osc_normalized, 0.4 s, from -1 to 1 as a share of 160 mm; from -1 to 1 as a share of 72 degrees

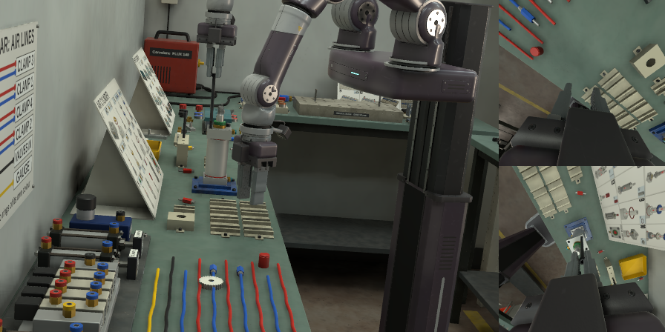R 471 -92 317, 0 0 -100, 93 -38 0, 12. L 473 339 111, 0 0 -100, 34 -94 0, 39. Base. Camera 930 1868 543, -27 -93 -22, -96 26 9

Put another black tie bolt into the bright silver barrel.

[0.005, 0.014, -0.506, 0.000, 0.000, 0.000, 1.00, 0.002, 0.000, -0.001, 0.000, 0.000, 0.000, 0.18, 0.000, 0.000, 0.000]
